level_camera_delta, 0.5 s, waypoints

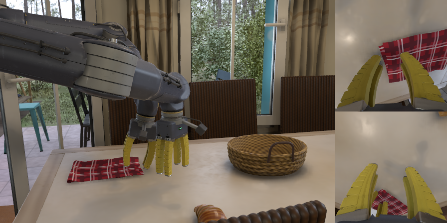R 8 390 931, 0 100 -1, -58 -1 -82, 69. L -117 431 1069, -22 97 -3, -96 -22 -16, 48. Camera 1225, 0 22 97, 100 2 0

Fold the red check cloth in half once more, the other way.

R500500500500500500499 L482509498501500500508
